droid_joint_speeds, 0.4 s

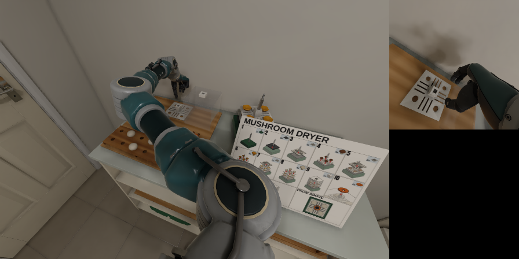R joints 91 26 99 54 -107 -47 17, 448 -747 151, -1 1 -100, -3 -100 -1, 46, tips 15 16 124, 24 77 126, 6 78 125, -10 40 66, -21 39 60. Torso joints 740. Base. Head -68 45. Camera 85 -81 614, 26 -65 -71, -93 -37 0

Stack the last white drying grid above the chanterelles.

[-0.34, 0.11, 0.09, -0.35, 0.04, 0.09, 0.28, 0.52, 0.000, 0.000, 0.000, 0.000, 0.000, 0.000, 0.000, 0.000, 0.000, 0.000, 0.000, 0.000, 0.000, 0.000, 0.000, 0.005, 0.000, 0.000, 0.000, 0.00, 0.00]
